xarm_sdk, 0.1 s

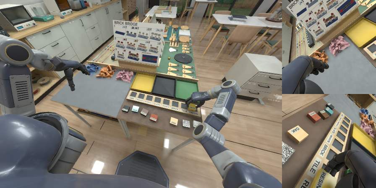R 546 -241 67, -1 0 -100, 1 100 0, 43, tips 15 16 125, 24 74 125, 6 74 125, -10 43 56, -22 42 51. L 367 409 318, 0 0 -100, -100 0 0, 96, tips 15 12 123, 21 -106 124, 4 -106 125, -13 -107 122, -28 -104 102. Base. Head 15 51. Camera 107 21 648, 60 16 -78, 26 -97 0
right.set_servo_cartesian([546.1, -241.4, 67.2, 179.9, -0.3, 179.5])
right.set_gripper_position(385)
right.move_thumb(15.0, 15.7, 124.5)
right.move_index(23.9, 74.2, 125.3)
right.move_middle(6.3, 74.2, 125.3)
right.move_ring(-9.9, 42.8, 56.0)
right.move_little(-21.8, 41.8, 51.1)
left.set_servo_cartesian([366.9, 409.5, 318.5, 179.9, -0.2, -90.0])
left.set_gripper_position(850)
left.move_thumb(15.0, 12.0, 123.1)
left.move_index(21.1, -105.7, 124.2)
left.move_middle(4.0, -106.2, 125.3)
left.move_ring(-12.6, -106.9, 121.5)
left.move_little(-28.2, -104.4, 102.2)
base.move(0.0, 0.0, 0.0)
head.move(15.2, 51.2)

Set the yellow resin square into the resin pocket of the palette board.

right.set_servo_cartesian([556.3, -266.1, 61.7, 180.1, 0.0, 179.0])
right.set_gripper_position(252)
right.move_thumb(16.0, 26.7, 122.5)
right.move_index(23.3, 68.7, 124.5)
right.move_middle(5.8, 68.6, 124.3)
right.move_ring(-10.2, 42.3, 56.0)
right.move_little(-21.2, 41.0, 51.4)
left.set_servo_cartesian([366.9, 409.2, 318.6, 179.9, -0.1, -89.9])
